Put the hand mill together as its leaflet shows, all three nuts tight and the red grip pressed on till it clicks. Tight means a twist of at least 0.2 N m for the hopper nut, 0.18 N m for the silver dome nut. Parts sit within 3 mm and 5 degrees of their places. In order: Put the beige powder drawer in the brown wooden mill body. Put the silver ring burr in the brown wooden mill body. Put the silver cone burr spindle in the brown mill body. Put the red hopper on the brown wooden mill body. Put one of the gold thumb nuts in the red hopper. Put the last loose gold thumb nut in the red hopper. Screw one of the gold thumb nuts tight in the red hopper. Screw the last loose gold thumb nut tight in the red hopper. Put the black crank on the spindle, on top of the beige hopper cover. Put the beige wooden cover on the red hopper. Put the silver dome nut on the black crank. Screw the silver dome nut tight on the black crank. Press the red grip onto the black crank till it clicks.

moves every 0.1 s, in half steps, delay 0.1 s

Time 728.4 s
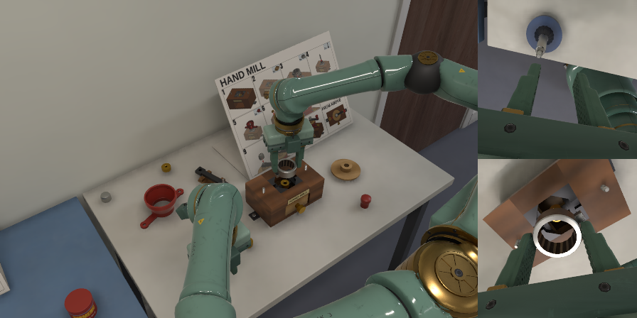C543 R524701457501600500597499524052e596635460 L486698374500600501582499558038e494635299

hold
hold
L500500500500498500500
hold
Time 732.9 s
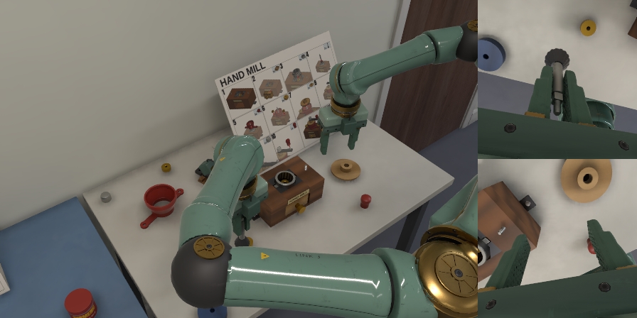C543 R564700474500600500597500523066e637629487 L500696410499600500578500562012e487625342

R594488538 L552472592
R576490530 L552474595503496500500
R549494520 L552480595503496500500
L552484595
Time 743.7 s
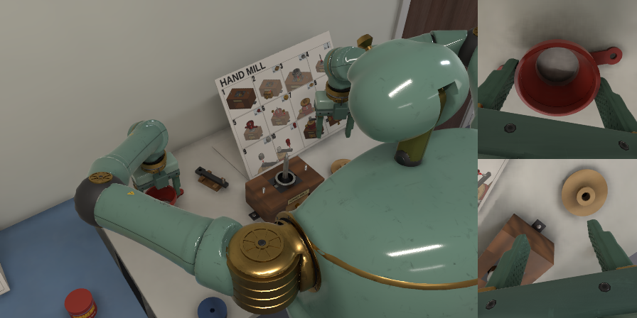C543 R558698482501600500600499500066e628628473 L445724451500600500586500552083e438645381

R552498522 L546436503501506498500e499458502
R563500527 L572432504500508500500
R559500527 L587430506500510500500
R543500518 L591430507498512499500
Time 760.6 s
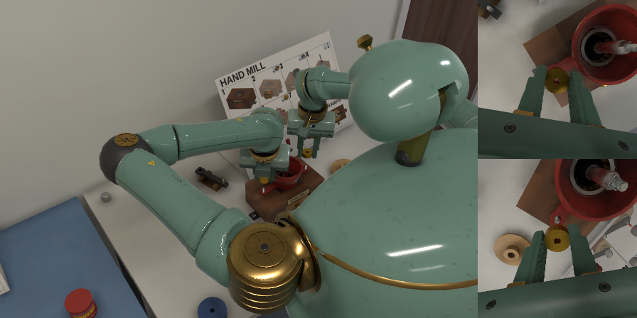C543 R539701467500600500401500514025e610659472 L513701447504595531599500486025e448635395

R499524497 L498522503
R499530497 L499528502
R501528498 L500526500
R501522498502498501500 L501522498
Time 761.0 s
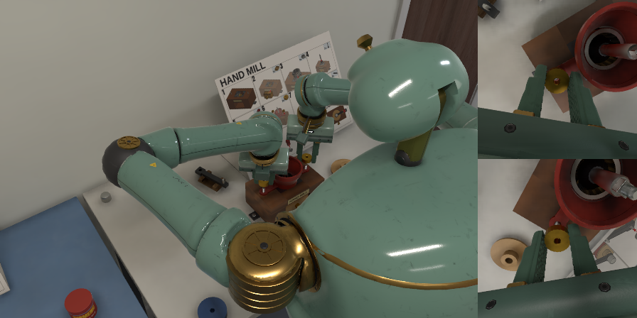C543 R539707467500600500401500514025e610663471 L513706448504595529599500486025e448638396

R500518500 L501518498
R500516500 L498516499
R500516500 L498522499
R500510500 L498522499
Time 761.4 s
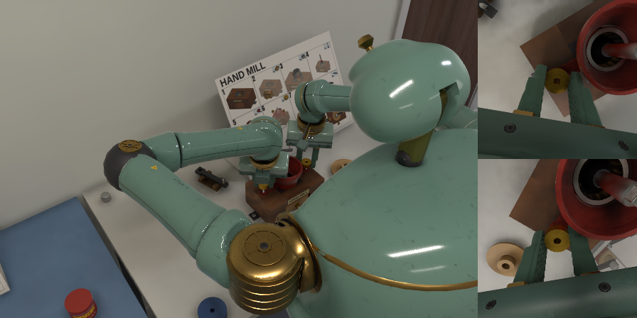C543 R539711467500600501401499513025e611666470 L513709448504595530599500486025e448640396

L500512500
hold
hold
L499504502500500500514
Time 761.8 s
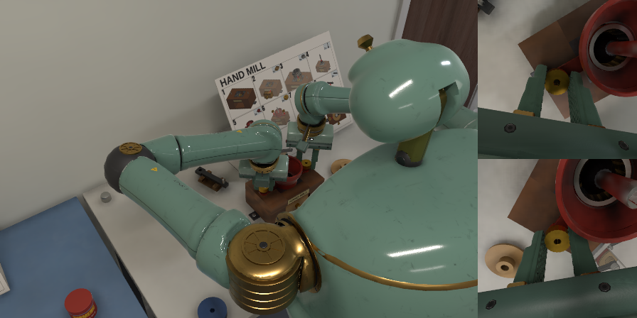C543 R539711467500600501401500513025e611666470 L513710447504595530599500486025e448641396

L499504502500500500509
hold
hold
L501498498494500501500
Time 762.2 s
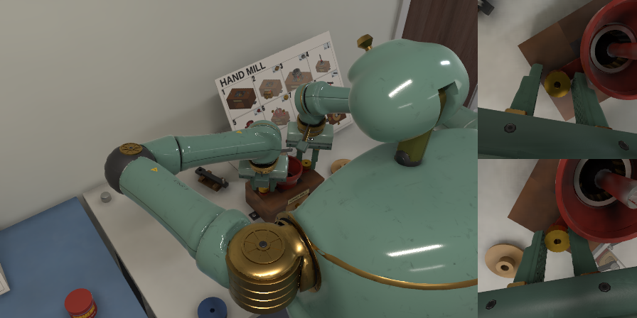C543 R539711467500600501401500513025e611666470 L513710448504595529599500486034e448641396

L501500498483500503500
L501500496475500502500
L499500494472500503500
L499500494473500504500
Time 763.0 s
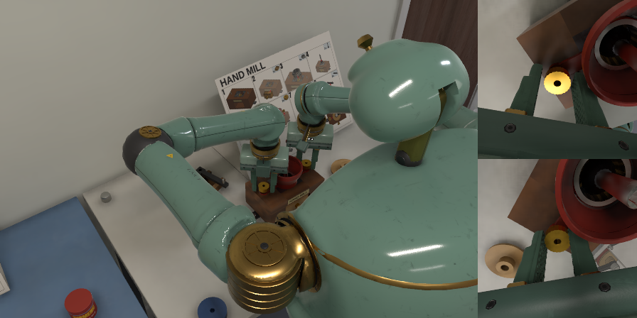C543 R539711467500600501401500513025e611666470 L512711446500600500599500486034e455637403

hold
L500498500500500500466
hold
hold
hold
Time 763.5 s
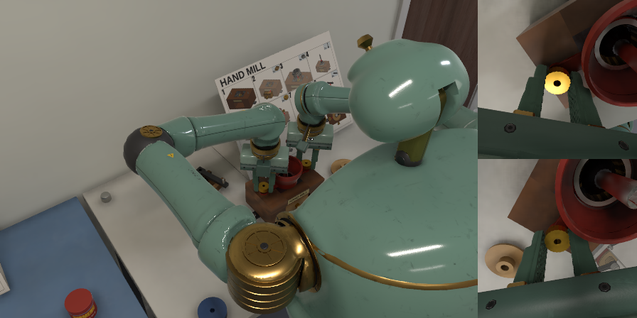C543 R539711467500600501401500513025e611666470 L512711446500600500599500486025e456637403

R498500499500526500500 L500500500500524500500
R498500499499568502500e501490503 L500500500498568499500
R498500499497600501500 L500500500498600499500
R498500499497612501500 L500500500500612500500
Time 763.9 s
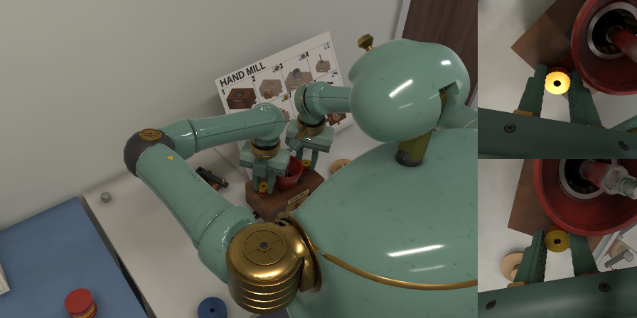C543 R539711467500600501410499543025e611664470 L513711446500600500590500456025e456639403

R498500499499614502500e502478508 L500500500500614500500
R498500499499614502500 L498500499498614499500
R498500499499612502500 L498500499498612499500
R499500497499612502500 L498500499498612499500
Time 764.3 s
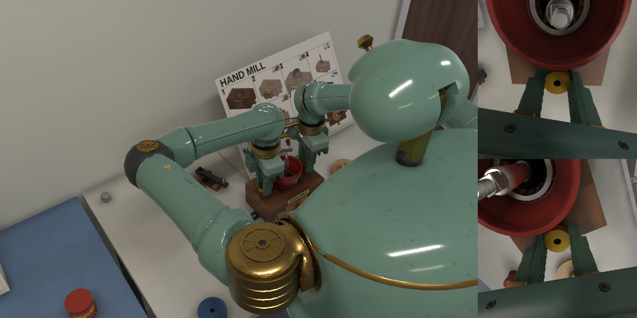C543 R539711467500600501470499595025e611659472 L513711446500600500529500404025e455645402

R501500498498564499515 L498500499500564500514
R499500497498478499500e499512497 L498500499500478500500
R500500500500412500500 L501498498500412500492
R502498501502388501492 L503498499500388500500
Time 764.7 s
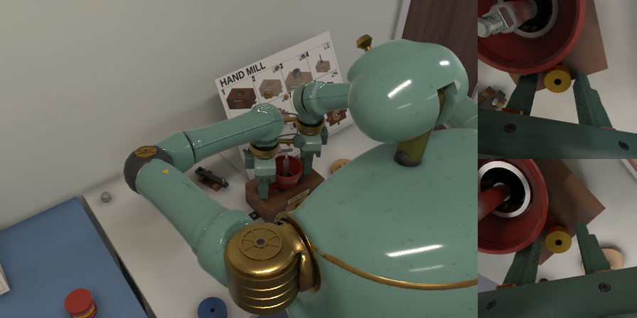C543 R539711467500600500489500599040e611657473 L512711446500600500510500400039e454648401

R502498501502386501500 L502498501500386500500
R501498498500388500500 L500498500500386500500
R499498497501388498500e497528491 L501498498500386500500
R500498500503386499500 L501498498500388500500
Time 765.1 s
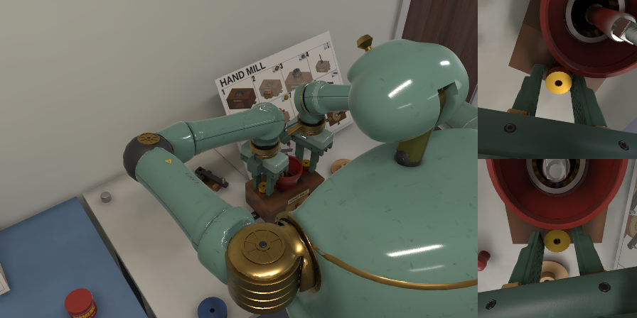C543 R539711467500600500414500552032e611663471 L512711446500600500586500448031e455639403

R500500500502434501494 L501498498500436500494
R501500498500522500500 L500498500500522500500
R500500500500590500495 L501498498500588500495
R500500500500612500500 L499500497500612500500
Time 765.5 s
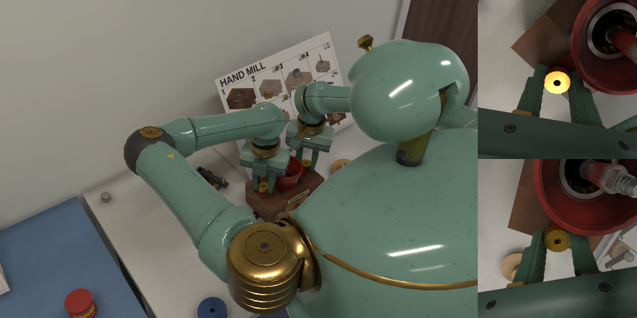C543 R539711467500600500415500552026e611663471 L513711446500600500585500448025e456639403

R500500500500614500500e501478506 L498500499500616500500
R500500500500614500500 L498500499498614499500
R501500498500614500500 L498500499500614500500
R501500498499614502500 L498500499500612500500
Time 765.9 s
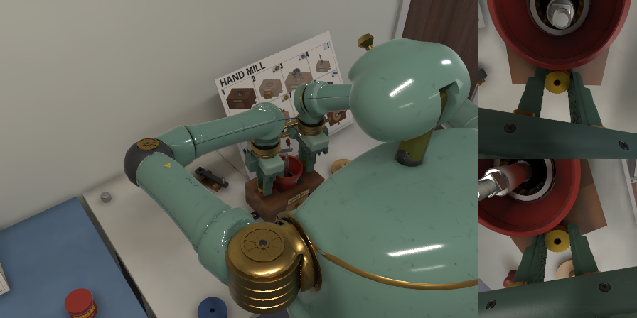C543 R539711467500600501470499595025e611659472 L513711446500600500529500404025e455644402

R501500498499564502515 L498500499500564500515
R501498498500476500500e499512497 L497500501500478500500
R500498500501412498495 L500500500500412500500
R500500500501388498500 L500498500502388501491e503476507
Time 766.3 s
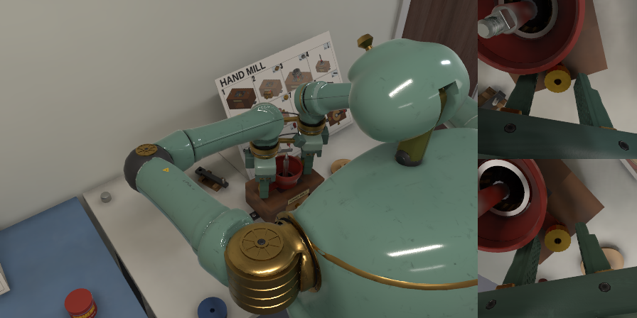C543 R539711467500600501479499598040e611658472 L512711446500600500520500402040e455645402

R501500498500386500500 L501498498502386501500
R501498498500386500500 L501498498500386500500
R500498500501388498500 L501498498500386500500
R500498500503388499500e495528490 L500498500500386500500
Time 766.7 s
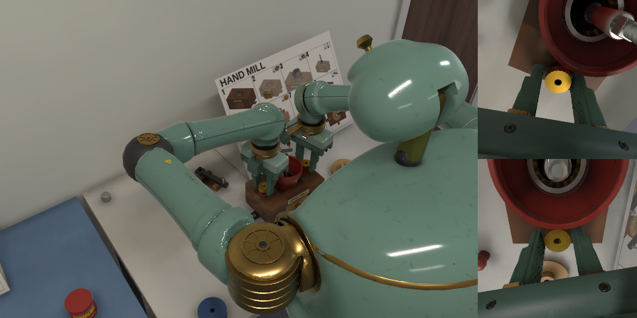C543 R539711467500600500420500560031e611662471 L512711446500600500580500440031e455641402

R499500497502436501495 L500498500500436500495
R499500497500522500500 L501498498500524500500
R500500500500588500494 L500500500500590500494
R500500500500612500500 L498500499498612499500
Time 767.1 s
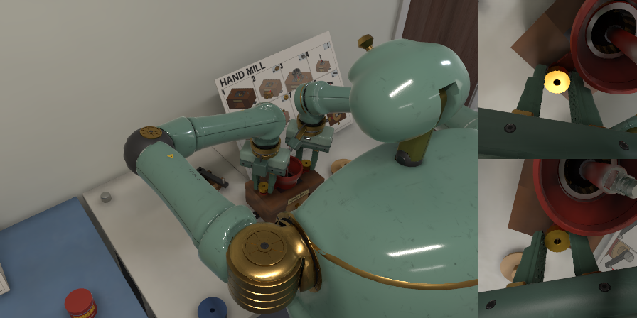C543 R539711467500600500410500543026e611665470 L513711446499600500590501456025e456638403

R500500500499614502500 L500500500498614499500
R500500500499614502500e501480506 L498500499500614500500
R501500498500614500500 L498500499500614500500
R501500498500614500500 L498502499500614500500
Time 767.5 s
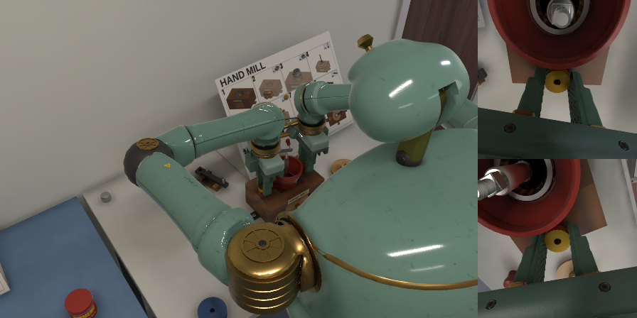C543 R539711467500600501470499595025e611659472 L513711446500600500529500404025e455644402

R501500498500564500515 L498500499500564500514
R501498498498476499500 L498500499500476500500
R501498498500412500500 L500500500500412500491
R500498500500388500491e501530491 L502498501502388501500e504476505
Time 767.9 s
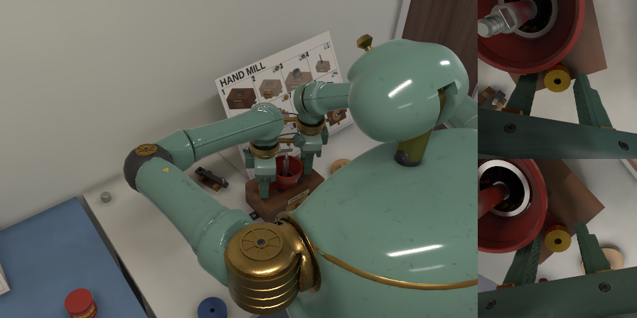C543 R539711467500600500479500598040e611657473 L512711446500600500520500402033e455645402

R500500500500386500500 L503498499502386501500
R500500500500386500500 L501498498500386500500
R501500498503388499500 L501500498500386500500
R499498497503388499500e497528491 L500498500500386500500
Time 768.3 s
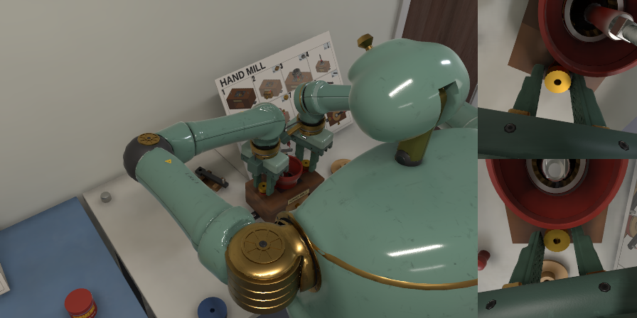C543 R539711467500600500414500551031e611663471 L512711446500600500586500448031e455639403

R499498497502436501495 L500498500500436500495
R500500500500522500500 L500498500500524500500
R500500500500588500494 L499500497500590500495
R500500500500612500500 L499500497500612500500
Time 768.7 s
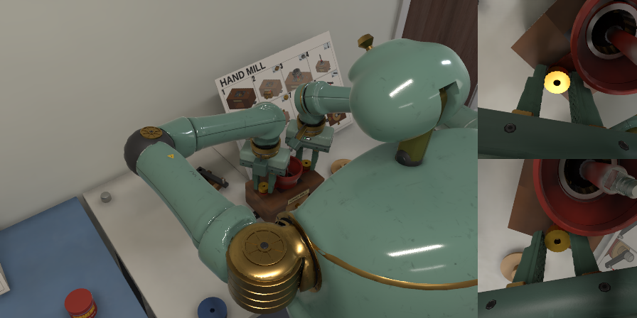C543 R539711467500600501414500552026e611663471 L513711446500600500585500447025e456639403

R500498500499614502500 L498500499498614499495
R501498498499614502500e503480507 L498500499498614499500
R501498498500614500500 L498500499500614500500
R501498498498612499500 L498500499500614500500
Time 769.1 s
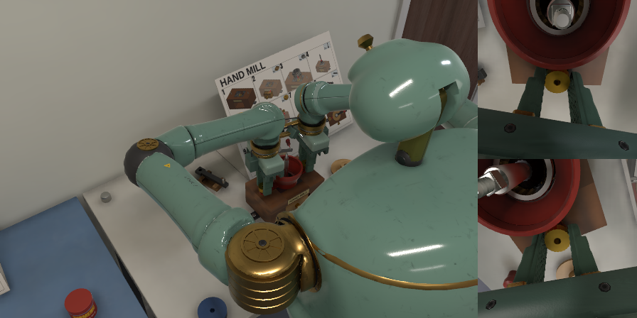C543 R539711467500600501480499598025e611658472 L513711446500600500519500402025e455645402

R499498497500564500514 L498500499500564500515
R499498497500478500500 L497500501502476501500
R500498500500412500491 L497500501502410501505
R502500501500388500500e500530493 L500498500500388500500
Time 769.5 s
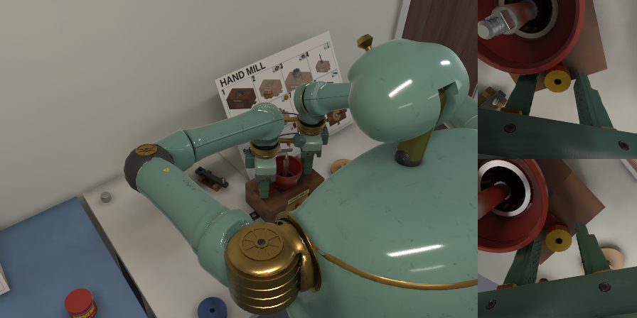C543 R539711467500600501490499599039e611656473 L512711446500600501510501401040e455647401

R500500500500386500500 L503498499500386500500
R499500497501386498500 L501498498500388500500
R500498500503412499500 L501498498500412500500e503482502
R501498498502456501500 L501498498500456500500
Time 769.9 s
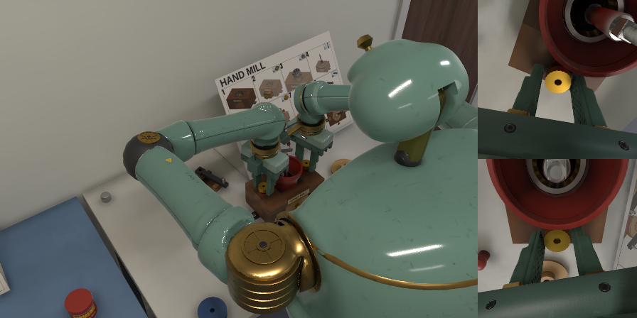C543 R539711467500600500417500556031e611662471 L512711446500600500582500443031e455640403

R501500498500488500500 L501500498500488500500
hold
hold
R500498500
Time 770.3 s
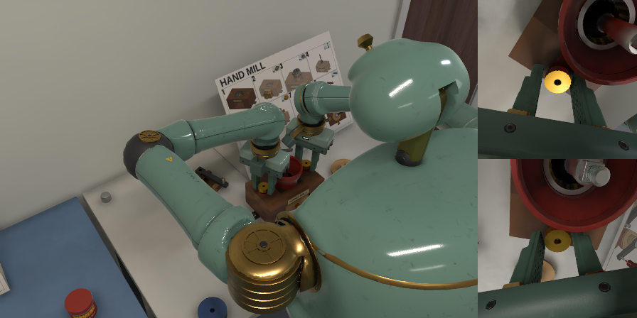C543 R539711467500600500414500552031e611663471 L512711446500600500585500448031e455640403

R500498500500492500500 L500498500500492500500
R500498500500454500500 L500498500500454500500
R499498497500428500495e498522492 L500498500502428501494
R501498498502484501500 L501498498500484500500
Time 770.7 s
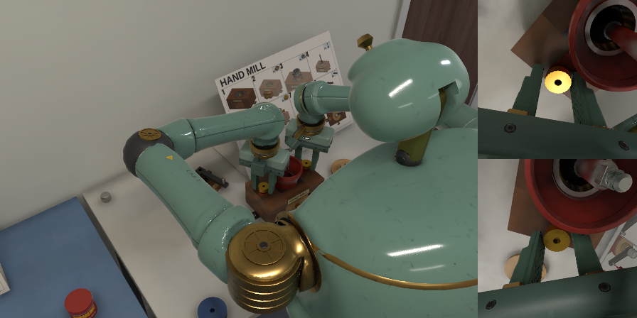C543 R539711467500600500403500526027e611665470 L512711446500600500596500473030e456637403

R500500500502562501495 L501498498500562500491
R500500500500604500500 L499500497498604499500
R500500500499614502495 L500500500500612500500
R500500500499614502500e502478508 L500500500500614500500
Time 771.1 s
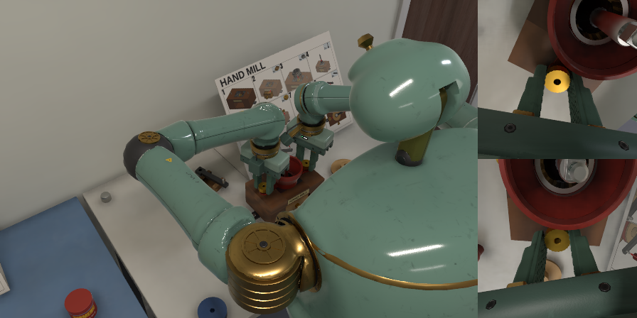C543 R539711467500600501435499576026e611661471 L513711446500600500565500424025e455642402

R501500498498612499500 L500500500500614500500
R501500498498614499500 L500500500500614500500
R501500498499606502500e499480504 L498500499500606500500
R501500498499568502500 L498500499500566500500
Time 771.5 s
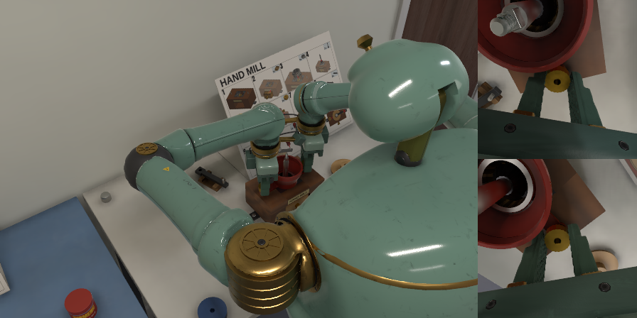C543 R539711467500600501500499600025e611657473 L513711446500600500499500400025e455646402

L500500500500526500500
hold
hold
R499498497500454500514 L500500500500454500515
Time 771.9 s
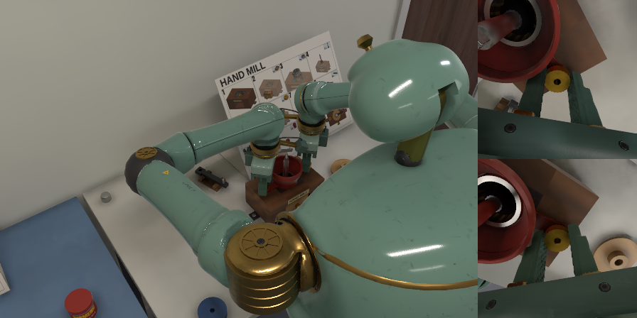C543 R539711467500600501520500598025e611655473 L513711446500600500479500402025e455648401

R499498497501408498506 L500500500500408500506
R500498500501388498500 L500500500500386500500
R500500500501388498500e498530492 L500498500502386501500
R500500500500388500500 L501498498502388501500
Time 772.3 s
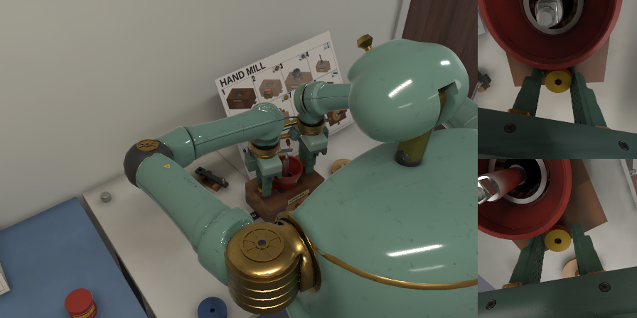C543 R539711467500600500451500587031e611660472 L512711447500600500549500413031e455643402

R501500498500386500500 L501498498500388500500e504478505
R500498500502386501500 L501498498501386498500
R500498500503402499495 L500498500501402498495
R500498500503478499500 L501498498500478500500
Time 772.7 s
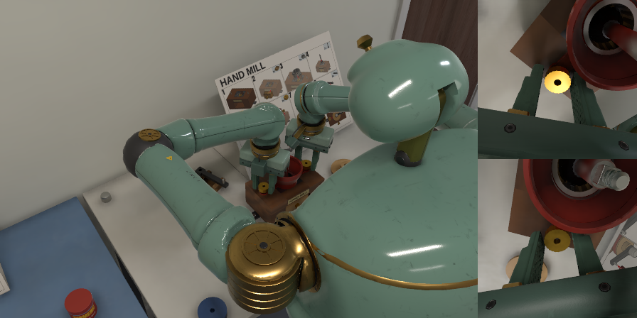C543 R539711467500600500406500533027e611664471 L512711446500600500594500466031e455639403

R500500500500560500494e501490503 L501500498500560500491
R498500499499604502500 L500500500498604499500
R499500497499614502500 L500500500498616499500
R500500500500614500500 L498500499500616500500
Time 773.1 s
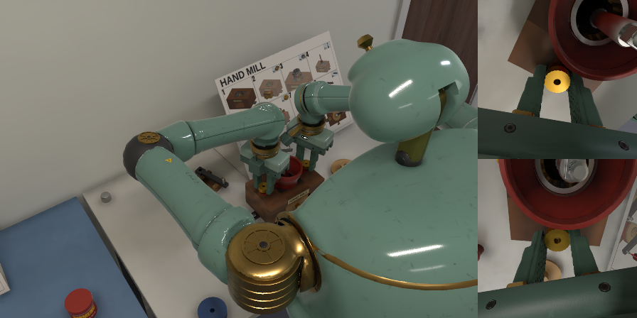C543 R539711467500600501427499568026e611663471 L513711446500600500573500432026e455640402

R501500498498614499500e501478506 L498500499500614500500
R501500498499614502500 L498502499499612502500
R501500498499598502515 L498502499499598502514
R501500498498522499500 L498502499500522500500
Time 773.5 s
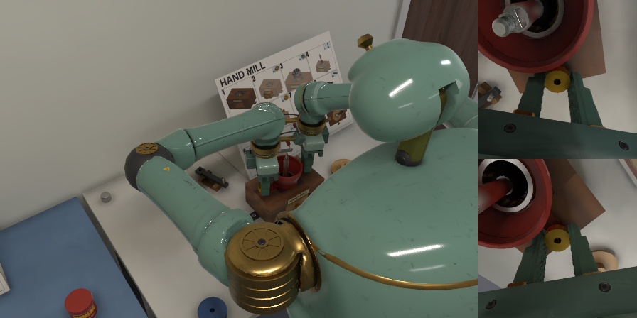C543 R539711467499600501507499600027e611656473 L512711446500600500492500400040e455647401

R499498497499440497504 L500500500502440501491
R498496499500396500500 L500498500502396501500
R500498500502386501500e500530493 L501496498502386501500
R502500501502386501500 L501498498501386498500
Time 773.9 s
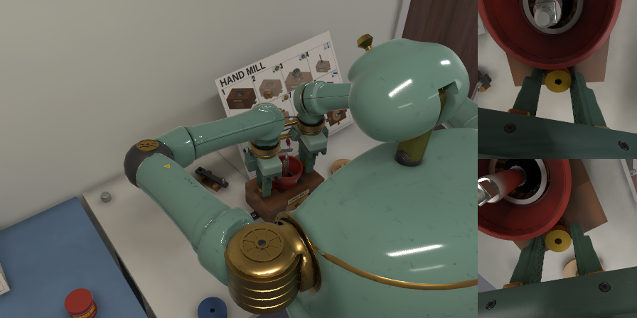C543 R539711467500600500460500592031e611658472 L512711446499600500540500408031e455644402

R501500498501386498500 L500498500501386498500
R501500498501388498500 L500498500500386500500e505476503
R500498500502402501495 L503498499500402500495
R500500500502478501500 L501500498500478500500
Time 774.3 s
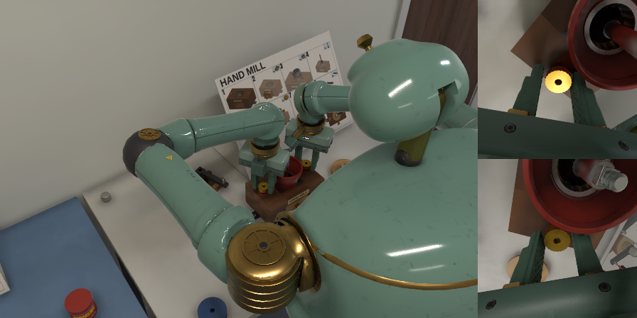C543 R539711467500600500406500534031e611663471 L512711446500600500594500466031e455638403

R501500498500560500492e499492504 L500500500500562500495
R498500499500604500500 L498500499500606500500
R498500499500614500500 L500500500500614500500
R499500497499614502500 L498500499500614500500
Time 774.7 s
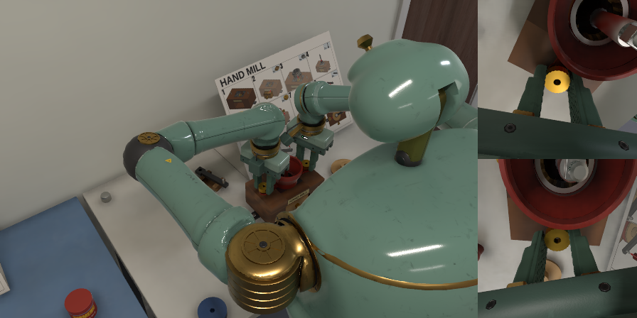C543 R539711467500600501434499575026e611661472 L513711446500600500565500424025e455642402

R499500497499614502500e503478507 L498500499498614499500
R501500498497614501500 L498500499497614501500
R501500498497598501514 L498500499500598500514
R499500497500522500500 L498500499502522501500
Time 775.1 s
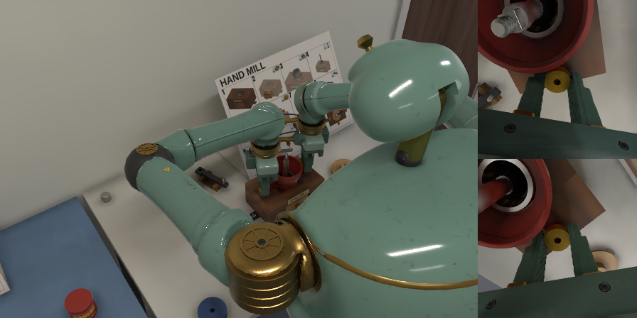C543 R539711467500600500500500600026e611657473 L513711446500600500500500400025e455647402

R499500497500440500506 L500500500502438501500
R499498497500396500500e498528492 L502498501500396500492
R498498499500384500500 L500498500500386500500
R500500500501384498500 L499498497500386500500
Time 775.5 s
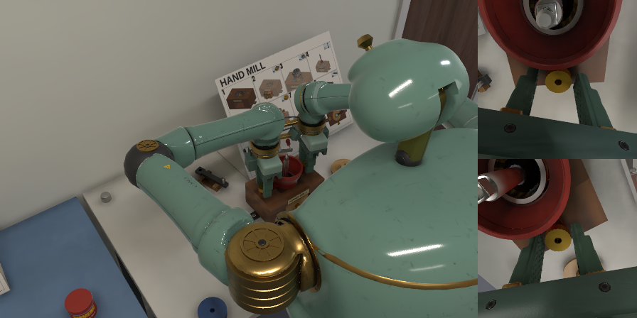C543 R539711467500600500460500592032e611658472 L512711447500600500540500408031e455645402

R500500500503386499500 L501498498502386501500
R500500500502388501500e498528492 L503498499502388501500
R500498500500402500495 L503498499501402498495
R501500498500478500500 L500498500501478498500
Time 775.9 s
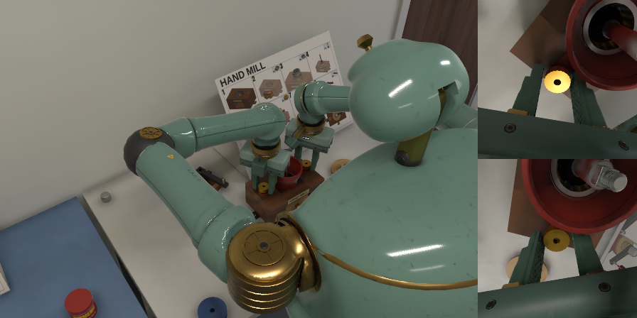C543 R539711467500600500404500526027e611665470 L513711446500600500596501473027e456637403

R500498500500560500494 L498498499498560499494
R501498498500604500500e501480506 L499500497498604499500
R498498499500614500500 L499500497500614500500e494538494
R500498500500614500500 L498500499500614500500
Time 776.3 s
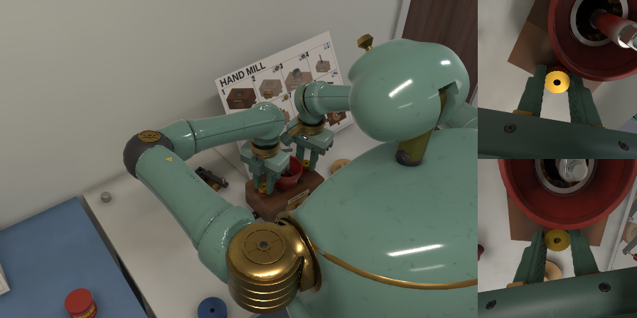C543 R539711467500600500427500568026e611662471 L513711446500600500573500431025e455640403

R501498498500614500500 L498500499499614502500
R501498498500614500500 L498500499500614500500
R499498497500598500515 L498500499500598500515
R499498497500522500500 L497500501500522500500
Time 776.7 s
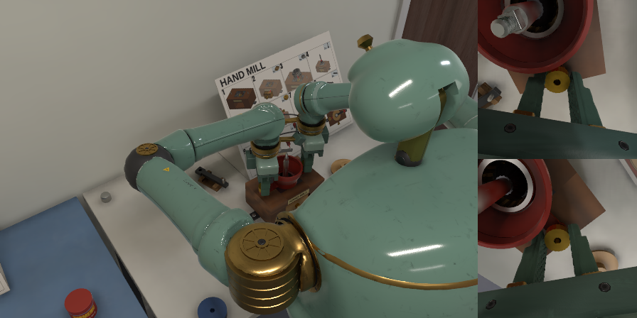C543 R539711467500600501507499600033e611655473 L513711446500600500492500400026e455648401

R500498500500440500500e502520494 L497500501502440501504
R502500501500396500490 L501500498502396501500
R500500500500386500500 L503498499500386500500
R501500498501386498500 L501498498500386500500
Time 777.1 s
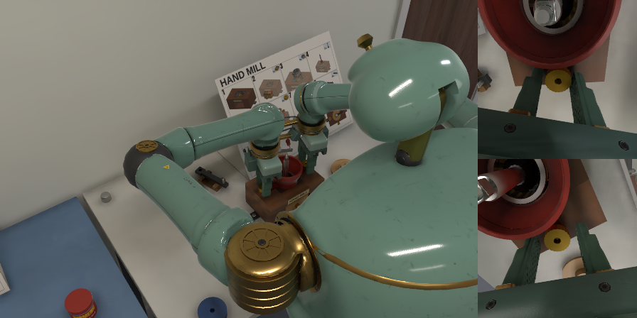C543 R539711467500600500450500587041e611660472 L513711446500600500549500413030e455643402

R501498498503386499500 L500498500500386500500
R501498498502388501500e498530492 L501498498500388500500e502476504
R500500500500402500500 L501498498500402500495
R500500500500478500495 L501498498500478500500
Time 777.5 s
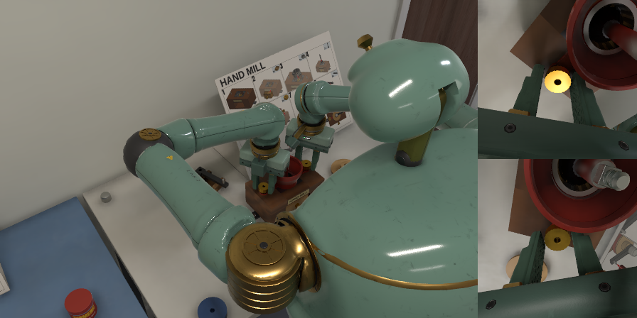C543 R539711467500600500406500534031e611663471 L512711446500600500594500466030e456639403

R498498499500562500490 L500498500500560500495
R499498497500606500500 L500498500500604500500
R499498497500614500500e500478507 L500500500500614500500
R499498497500614500500 L500500500500614500500
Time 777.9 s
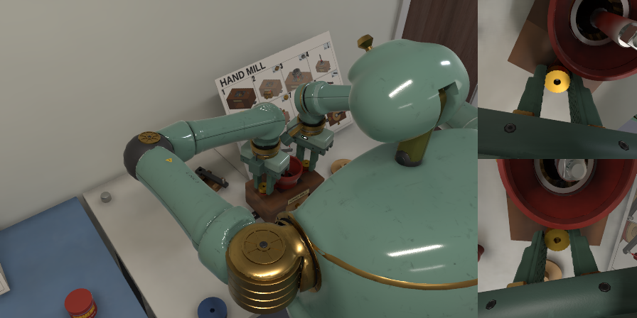C543 R539711467500600500427500569025e611662471 L513711446500600500573500431025e455640403

R499498497499612502500 L500500500500614500500
R499498497499612502500 L498500499498614499500
R499498497499598502515 L498500499498598499515
R499498497498524499500 L498500499500522500500
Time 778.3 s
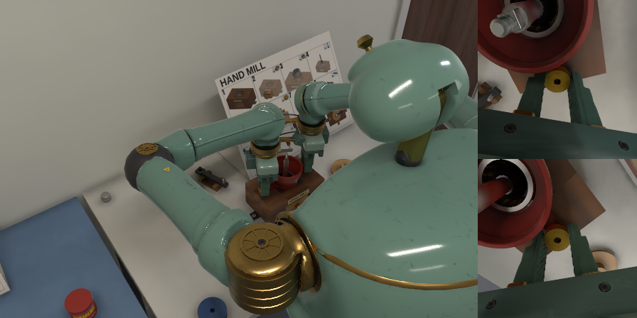C543 R539711467500600501499499600025e611657473 L513711446500600500500500400025e455646402

R500498500500440500500e499518494 L500500500502440501506
R500500500500396500491 L502498501502396501500
R502500501500386500500 L502498501500386500500
R500500500501386498500 L501498498500386500500
